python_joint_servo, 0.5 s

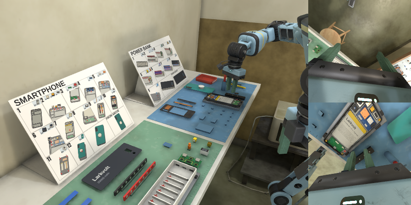R joints 68 81 -64 129 -106 81 7, 339 -373 882, 0 0 -100, 65 -76 0, 25. L joints 124 93 -90 138 -80 100 -119, 290 389 1041, 0 0 -100, -25 97 0, 110. Torso joints 454. Base. Camera 530 855 1418, 15 -87 -46, -98 -17 0
right.servo_j([1.183, 1.415, -1.124, 2.251, -1.844, 1.410, 0.124])
right.gripper.move(0.025)
left.servo_j([2.165, 1.626, -1.568, 2.414, -1.401, 1.738, -2.081])
left.gripper.move(0.110)
torso.move(0.454)
base.move(0.000, 0.000, 0.000)

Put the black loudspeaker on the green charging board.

right.servo_j([1.132, 1.564, -1.125, 2.263, -1.809, 1.302, 0.354])
